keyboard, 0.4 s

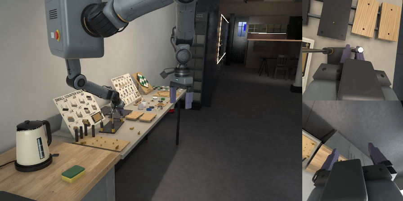R 135 295 1042, 0 100 0, 56 0 -83, 94. L -227 605 1848, 20 80 56, 94 -1 -33, 19. Base. Camera 690, 0 26 96, 100 -2 0

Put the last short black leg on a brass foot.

L> f25 z16
